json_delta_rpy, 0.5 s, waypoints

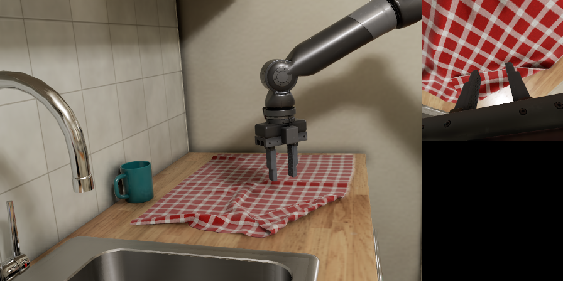R 620 224 77, 0 0 -100, -73 -68 0, 42. Camera 463 1170 369, 32 -93 -21, -95 -31 -7

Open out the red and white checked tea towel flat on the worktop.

{"arm": {"position": {"x": 26.3, "y": 74.2, "z": -29.5}, "rotation": {"roll": 0.1, "pitch": -0.3, "yaw": -4.2}, "grip": 0.36}}
